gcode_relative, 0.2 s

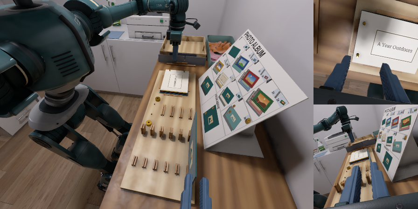R 523 -299 1035, 3 100 -3, 100 -3 -8, 16. L 426 293 984, 1 0 -100, 0 -100 0, 50. Base. Camera 476 -388 1316, -15 69 -71, 98 20 -2

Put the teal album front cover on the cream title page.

T1 G91 G1 X2.1 Y-8.7 Z-36.5 A1.1 B-3.1 C1.2 S16.4
